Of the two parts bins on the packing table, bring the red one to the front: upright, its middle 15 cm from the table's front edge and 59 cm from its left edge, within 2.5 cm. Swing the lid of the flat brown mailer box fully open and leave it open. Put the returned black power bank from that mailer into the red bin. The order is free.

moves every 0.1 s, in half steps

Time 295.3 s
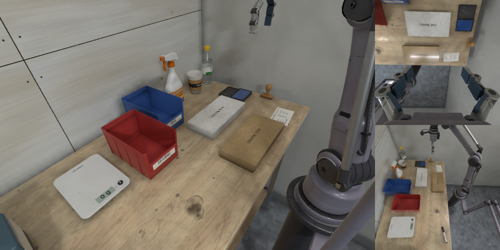C538 R552545433499600500563500577106

hold
R483506491
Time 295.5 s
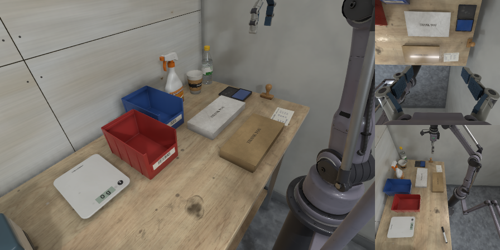C538 R552546432499600500564500577106

R456514480500500500491
R431520468
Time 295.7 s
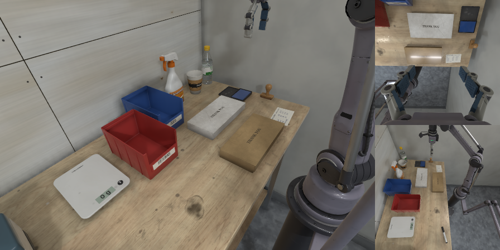C538 R546548430499600500564500577097

R416524461500500500493
R410526458
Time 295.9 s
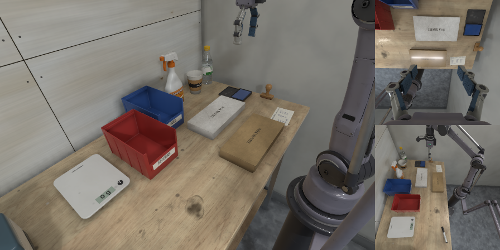C538 R536550425500600500563500577091

R408526458500500500494
R408528456
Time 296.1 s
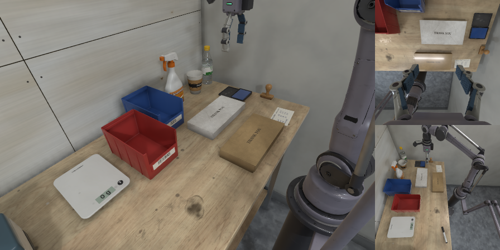C538 R526553420500600501563500577086

R410528458500502502495
R410526458
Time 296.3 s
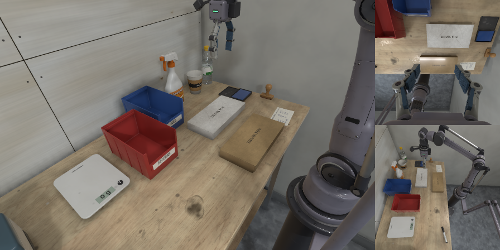C538 R516557415500600501564500577081

R408526458498500500494
R408528458
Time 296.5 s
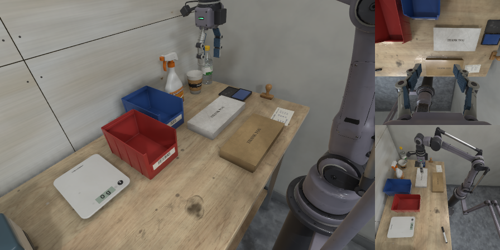C538 R505560410500600500564500577075

R408528458500500502495
R408526458500500502500
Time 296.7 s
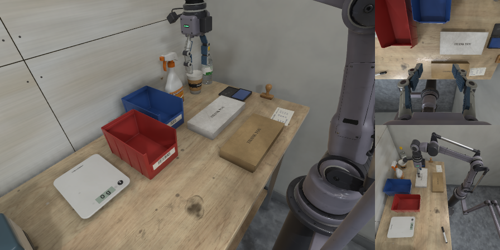C538 R495563406500600501564500577070

R408526458500500500494
R410528456
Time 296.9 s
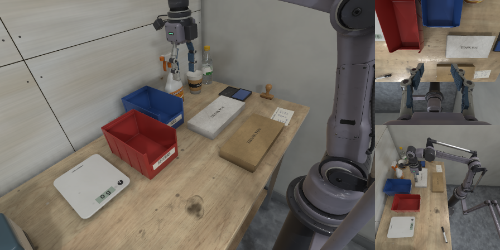C538 R485566401501600501564499577064

R410528456498500502495
R408526458
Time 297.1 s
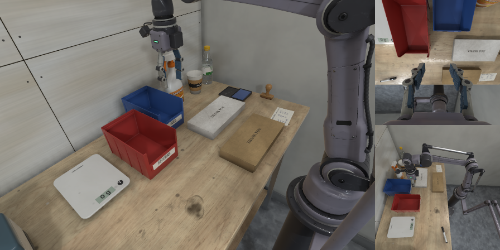C538 R475569396500600500564500577059

R408526458500500502494
R408528458
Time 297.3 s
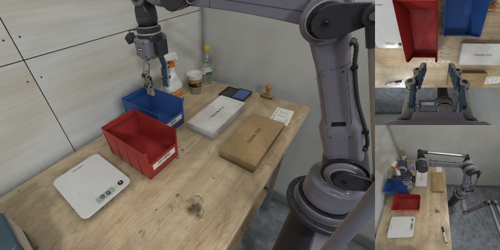C538 R464572391500600500564500577053

R408528458500502500495
R410530458
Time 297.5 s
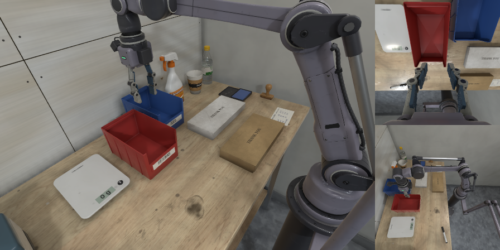C538 R454575386501600500565499576048

R410534458500500502496
R419546463
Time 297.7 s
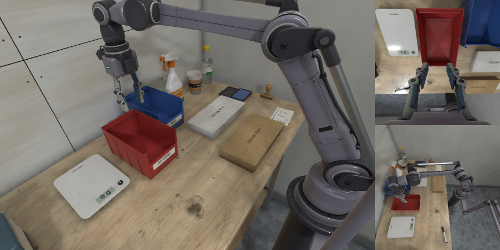C538 R444579381500600501565499576044

R431564468
R452576478498500500500
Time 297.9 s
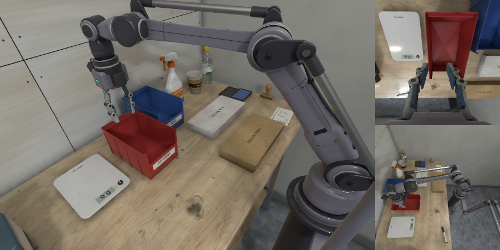C538 R438587378500600501565500576044

R473576486
R488558495
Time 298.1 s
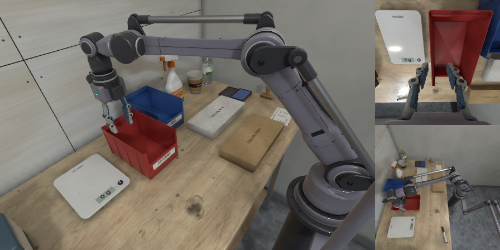C538 R435595377500600500565500576044

R496530498
hold
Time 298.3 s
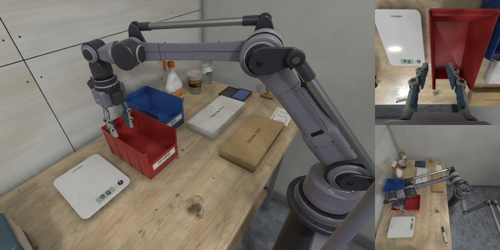C538 R435598377500600500565500576044

R500500500
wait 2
R487516489500498500500
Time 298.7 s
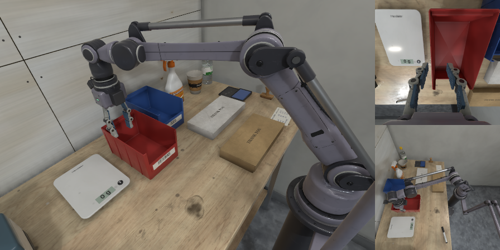C538 R435598377500600500565500576044

R476536480500496500500
R481556486
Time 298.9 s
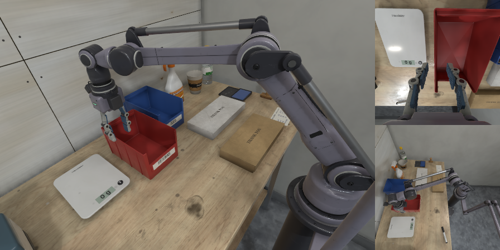C538 R432602375500600500564500577044

R494568497500498500500
R500566500
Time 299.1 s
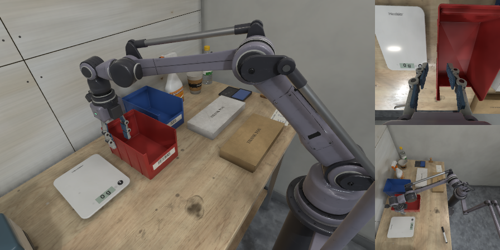C538 R432609374500600500563500578044

R500554500
R500530500
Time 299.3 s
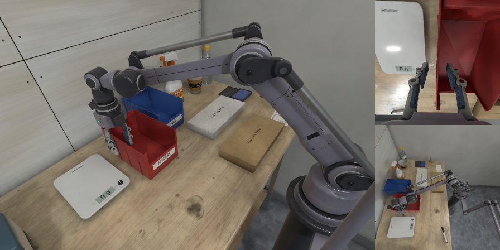C538 R432615374500600500563500578044

hold
R500500500
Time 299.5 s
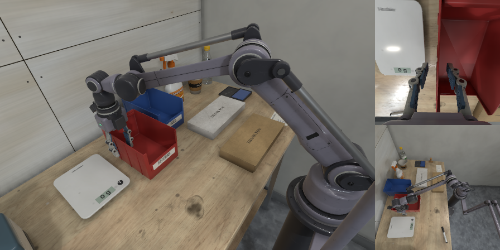C538 R432617374500600500563500578044

R500500500500500500460
R500500500500500500460
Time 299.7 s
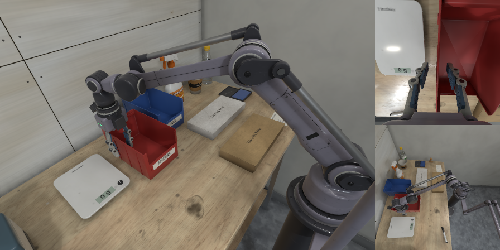C538 R432617374500600500563500578044

R500500500500500500460
R500500500500500500471
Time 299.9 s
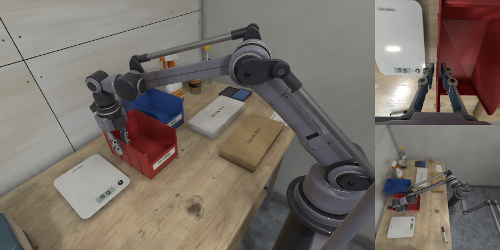C538 R432617374500600500563500578004

hold
hold
R500498500
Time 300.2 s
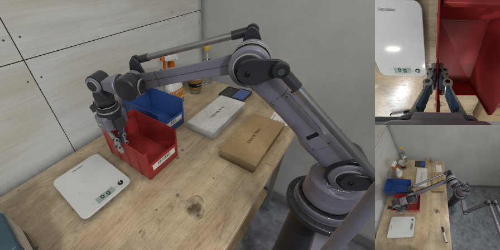C538 R432617374500600500563500578002

R500486500
R500472500
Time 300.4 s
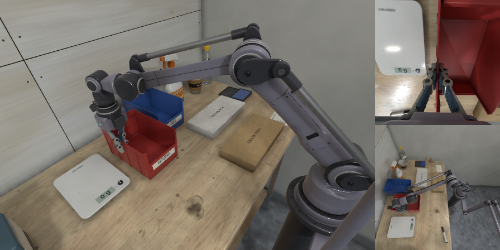C538 R432615374500600500563500578002

R500468500
R500470502
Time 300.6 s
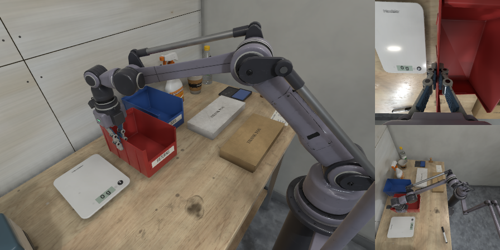C538 R432612374500600499563501578002

R500478500
hold
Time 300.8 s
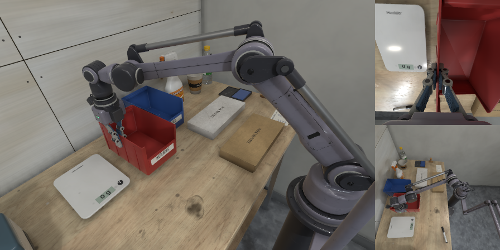C538 R431610374500600499563501578002

hold
hold
